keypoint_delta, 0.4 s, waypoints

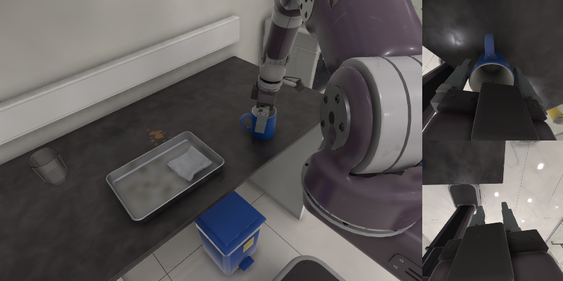R 425 398 792, 0 100 -1, 65 0 76, 40. L 126 546 680, -10 99 3, 25 0 97, 94. Camera 609, -5 68 73, 100 7 0

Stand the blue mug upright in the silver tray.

R499500500 L501500500502501499502500499
